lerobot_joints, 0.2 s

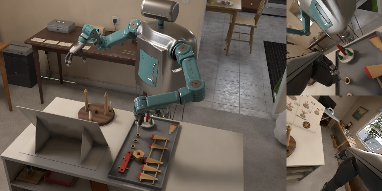R joints 41 44 -16 121 43 -101 33, 484 -295 230, 0 0 -100, 100 0 0, 96, tips 15 -12 123, 21 106 124, 4 106 125. L joints 72 66 -82 94 117 -77 -93, 388 309 99, 0 0 -100, 38 92 0, 3, tips 15 -36 124, 21 -51 125, 4 -58 125. Torso joints 355. Base. Camera 1205 1465 1157, -50 -69 -53, -83 56 6
{"right_j1.pos": 41.4, "right_j2.pos": 44.0, "right_j3.pos": -16.2, "right_j4.pos": 121.3, "right_j5.pos": 42.6, "right_j6.pos": -101.4, "right_j7.pos": 32.8, "right_grip.pos": 100, "right_thumb_x.pos": 15.0, "right_thumb_y.pos": -11.9, "right_thumb_z.pos": 123.1, "right_index_x.pos": 21.2, "right_index_y.pos": 105.6, "right_index_z.pos": 124.3, "right_middle_x.pos": 4.0, "right_middle_y.pos": 106.1, "right_middle_z.pos": 125.3, "left_j1.pos": 71.8, "left_j2.pos": 65.9, "left_j3.pos": -81.9, "left_j4.pos": 94.0, "left_j5.pos": 117.4, "left_j6.pos": -76.5, "left_j7.pos": -92.8, "left_grip.pos": 3, "left_thumb_x.pos": 15.4, "left_thumb_y.pos": -36.4, "left_thumb_z.pos": 123.9, "left_index_x.pos": 20.8, "left_index_y.pos": -51.1, "left_index_z.pos": 125.0, "left_middle_x.pos": 4.1, "left_middle_y.pos": -57.7, "left_middle_z.pos": 125.4, "t1.pos": 355.2, "forward.pos": 0.0, "left.pos": 0.0, "turn_left.pos": 0.0}

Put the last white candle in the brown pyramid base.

{"right_j1.pos": 41.5, "right_j2.pos": 44.0, "right_j3.pos": -16.2, "right_j4.pos": 121.4, "right_j5.pos": 42.6, "right_j6.pos": -101.5, "right_j7.pos": 32.9, "right_grip.pos": 100, "right_thumb_x.pos": 15.0, "right_thumb_y.pos": -11.9, "right_thumb_z.pos": 123.1, "right_index_x.pos": 21.2, "right_index_y.pos": 105.6, "right_index_z.pos": 124.3, "right_middle_x.pos": 4.0, "right_middle_y.pos": 106.1, "right_middle_z.pos": 125.3, "left_j1.pos": 73.8, "left_j2.pos": 66.3, "left_j3.pos": -82.9, "left_j4.pos": 94.6, "left_j5.pos": 118.3, "left_j6.pos": -77.2, "left_j7.pos": -92.2, "left_grip.pos": 0, "left_thumb_x.pos": 15.5, "left_thumb_y.pos": -45.7, "left_thumb_z.pos": 120.8, "left_index_x.pos": 20.3, "left_index_y.pos": -45.9, "left_index_z.pos": 123.0, "left_middle_x.pos": 4.0, "left_middle_y.pos": -53.3, "left_middle_z.pos": 123.2, "t1.pos": 354.8, "forward.pos": 0.1, "left.pos": 0.0, "turn_left.pos": 0.0}
